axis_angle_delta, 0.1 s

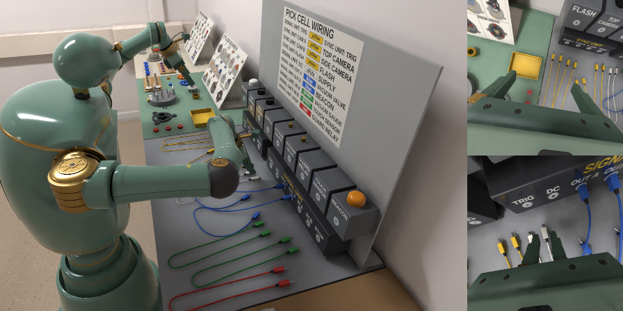R 586 -30 60, 50 -4 -87, -8 -100 0, 22. L 454 382 255, 50 0 -87, 0 -100 0, 110. Camera 281 -844 742, 23 78 -58, 96 -29 0

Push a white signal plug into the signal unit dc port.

right position: 0.2 0.1 -0.5; rotation: -0.05 0.05 1.00 0.5; gripper: 2.9
left position: 0.0 0.0 0.0
